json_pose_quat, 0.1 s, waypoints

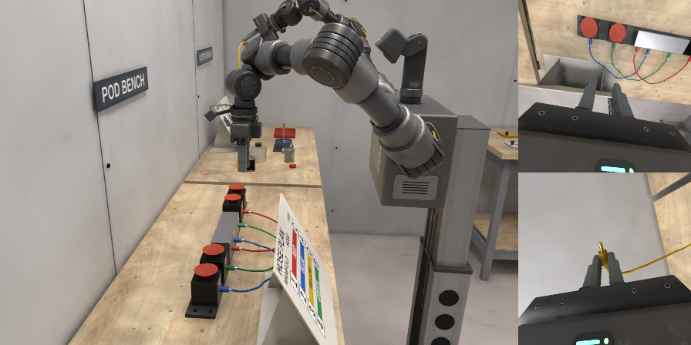R 618 -430 649, 83 -17 -53, -51 15 -85, 13. L 507 295 376, 0 0 -100, -2 -100 0, 28. Base. Camera 323 1368 733, 13 -94 -33, -99 -13 0
{"right": {"position": [0.618, -0.430, 0.649], "rotation": [0.318, -0.538, 0.688, -0.369], "gripper": 0.013}, "left": {"position": [0.507, 0.295, 0.376], "rotation": [0.000, -1.000, 0.010, 0.001], "gripper": 0.028}, "base": [0.000, 0.000, 0.000]}

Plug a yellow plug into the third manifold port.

{"right": {"position": [0.617, -0.431, 0.649], "rotation": [0.319, -0.534, 0.691, -0.368], "gripper": 0.000}, "left": {"position": [0.508, 0.294, 0.375], "rotation": [0.000, -1.000, 0.005, -0.002]}, "base": [0.000, 0.000, -0.002]}
